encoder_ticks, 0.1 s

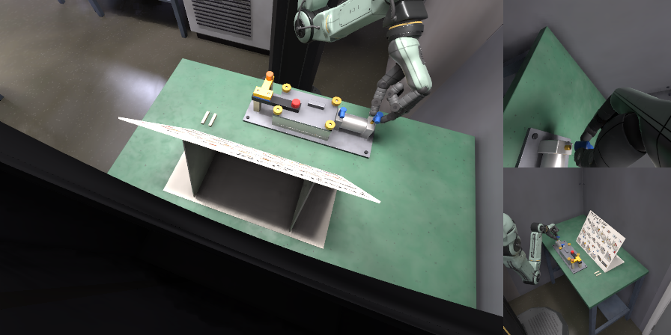R joints -47 8 131 -16 -93 -31, 472 315 914, 48 -24 -85, 49 87 3, 2, tips 21 40 148, 22 69 150, 8 54 76, -13 51 68. Torso joints 560. Base. Camera 914 135 1405, -37 -14 -92, -33 94 -1
1512,2144,3543,1869,993,1691,2,21,40,148,22,69,150,8,54,76,-13,51,68,560,0,0,2048

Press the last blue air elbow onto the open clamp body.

1509,2139,3547,1867,991,1693,0,22,51,145,24,59,146,8,53,76,-13,51,67,560,0,0,2048
